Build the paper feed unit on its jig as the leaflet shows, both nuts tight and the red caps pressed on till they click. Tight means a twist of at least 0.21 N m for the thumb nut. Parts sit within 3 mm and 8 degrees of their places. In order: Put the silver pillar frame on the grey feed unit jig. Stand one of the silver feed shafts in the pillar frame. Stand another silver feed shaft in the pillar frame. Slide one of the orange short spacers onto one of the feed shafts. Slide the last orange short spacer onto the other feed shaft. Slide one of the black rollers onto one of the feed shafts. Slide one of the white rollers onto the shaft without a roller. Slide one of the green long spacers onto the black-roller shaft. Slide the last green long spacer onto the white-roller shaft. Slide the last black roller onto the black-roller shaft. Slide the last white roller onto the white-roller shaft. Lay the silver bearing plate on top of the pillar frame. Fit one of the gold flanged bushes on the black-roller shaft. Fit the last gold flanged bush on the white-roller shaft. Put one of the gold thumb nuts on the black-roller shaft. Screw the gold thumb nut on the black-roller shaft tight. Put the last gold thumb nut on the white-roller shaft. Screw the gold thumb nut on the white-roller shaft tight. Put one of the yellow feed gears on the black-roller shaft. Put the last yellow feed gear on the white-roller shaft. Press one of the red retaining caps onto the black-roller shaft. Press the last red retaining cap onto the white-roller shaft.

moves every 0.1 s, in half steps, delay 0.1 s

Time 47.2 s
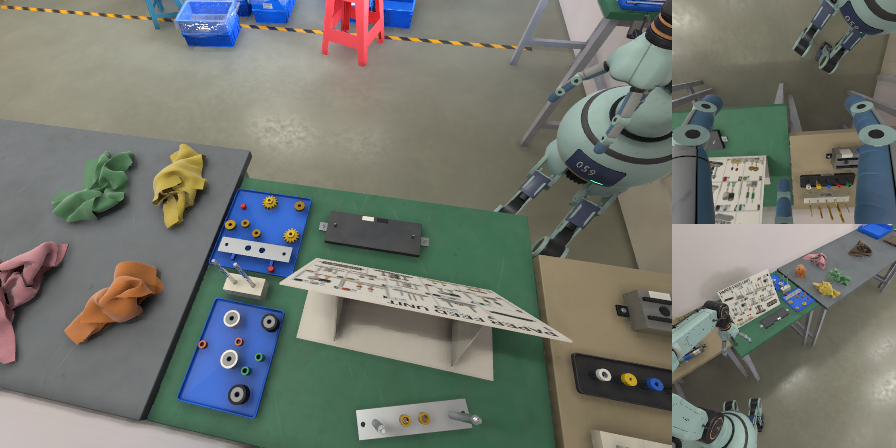C562 R624613367500600500572500430142t500418647i571541647m429541647e700530403

hold
B500499500
B501497502
B503494504
B504491505
B505488506
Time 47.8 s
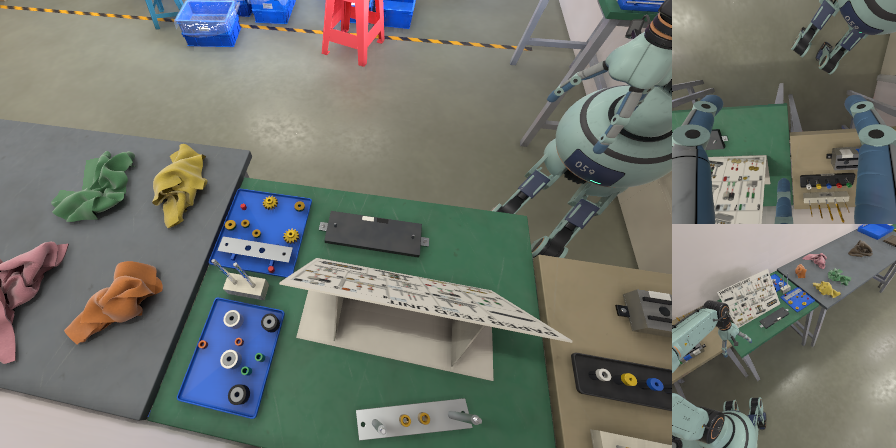C562 R623613367500600500572500431142t500418647i571541647m429541647e699530404

B506485508
B507483510
B508480512
B510478513
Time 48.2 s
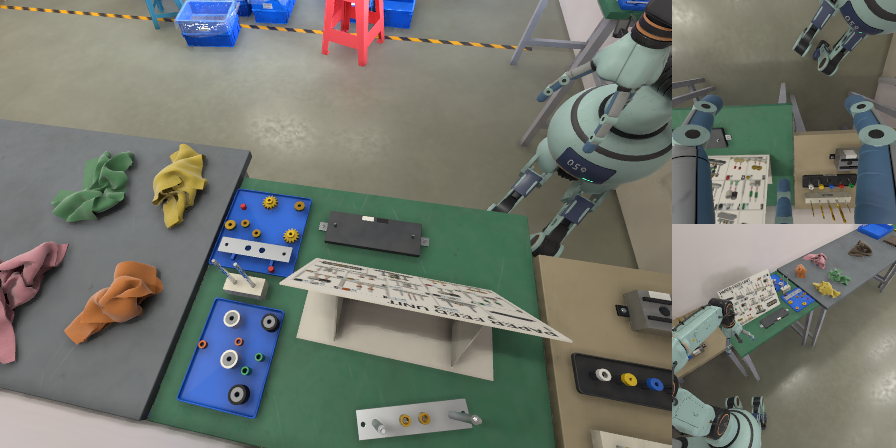C562 R618613367500600500574500432142t500418647i571541647m429541647e693530406

B511476514
B511473515
B512471516
B513469517
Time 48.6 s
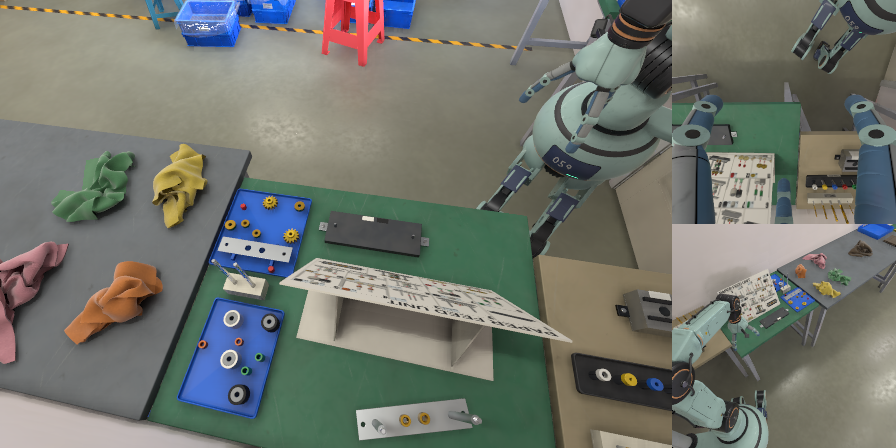C562 R609613368500600500576500436142t500418647i571541647m429541647e682530410

B514467519
B515466520
B516465520
B516463521
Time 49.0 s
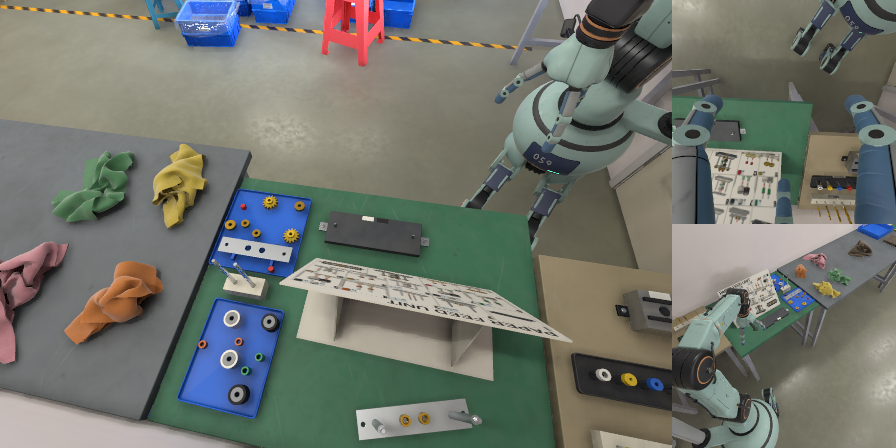C562 R597613368500600500580500440142t500418647i571541647m429541647e667530414

B517462522
B517462522
B517462522
B516461522
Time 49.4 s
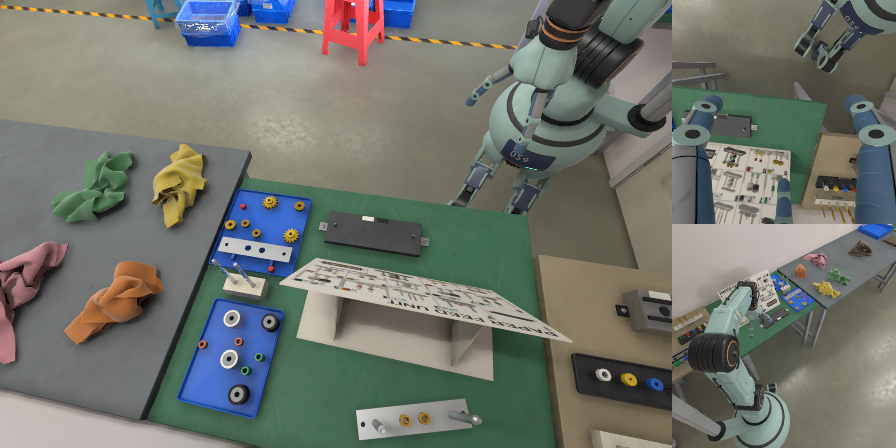C562 R582613368500600500584500445142t500418647i571541647m429541647e650530418

B517461522
B517461522
B517461522
B516462522
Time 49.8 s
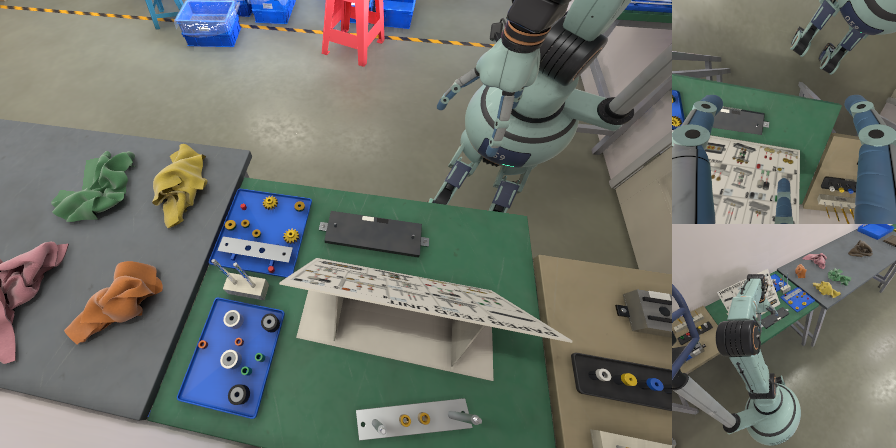C562 R568613366500600500587500451142t500418647i571541647m429541647e632530421

B516463521
B516464521
B515465520
B515467519
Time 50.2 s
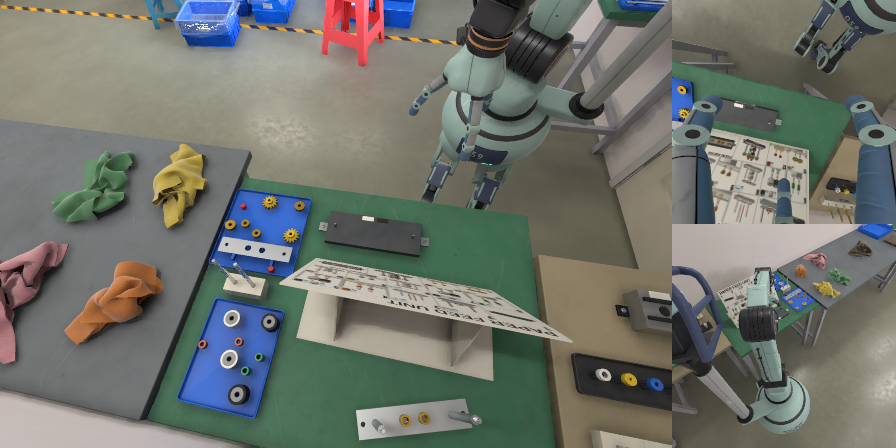C562 R554613363500600500590500457142t500418647i571541647m429541647e614530423

B514468518
B513469518
B512472516
B511474515
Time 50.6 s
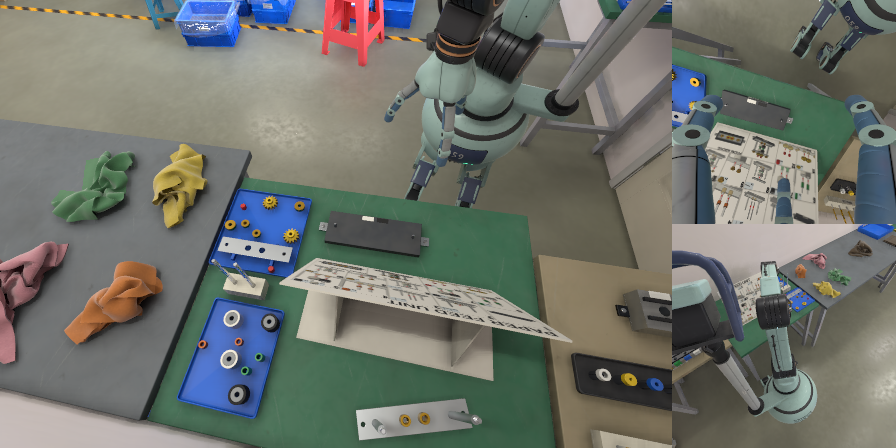C562 R542613360500600500593500462142t500418647i571541647m429541647e599530423

B510476514
B509478513
B508481511
B507483509
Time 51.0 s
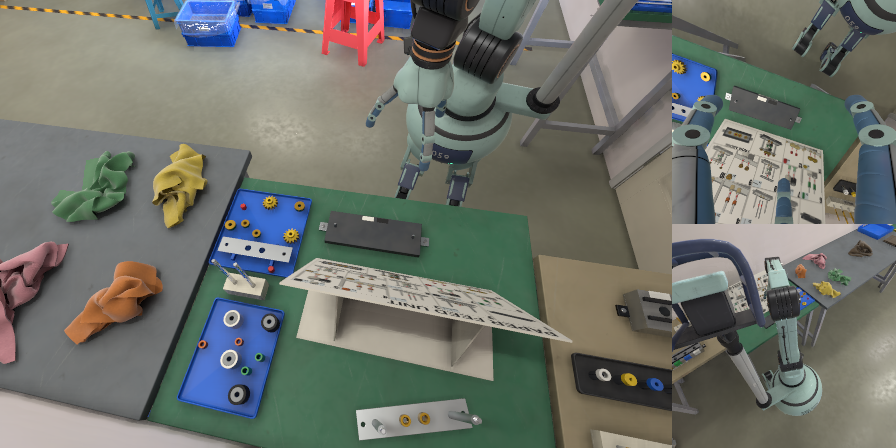C562 R533613358500600500594500466142t500418647i571541647m429541647e588530423

B506486507
B505490506
B504492505
B502495503
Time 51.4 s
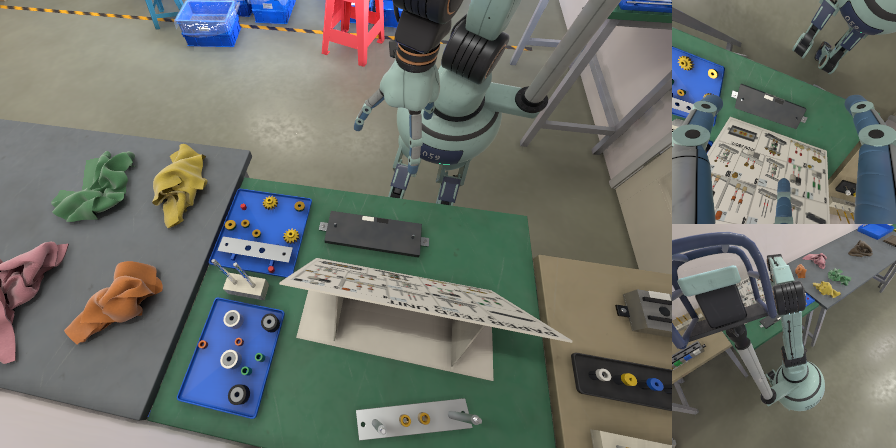C562 R528613356500600500595500468142t500418647i571541647m429541647e581530422

hold
B507497504
B520493512
B535488520
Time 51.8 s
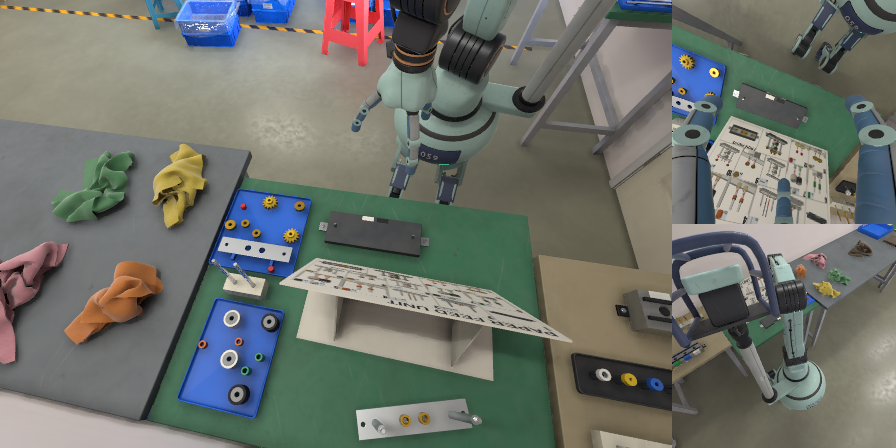C562 R528613356500600500595500469142t500418647i571541647m429541647e579530422

B547484526
B552483529
B553483530
B546485527
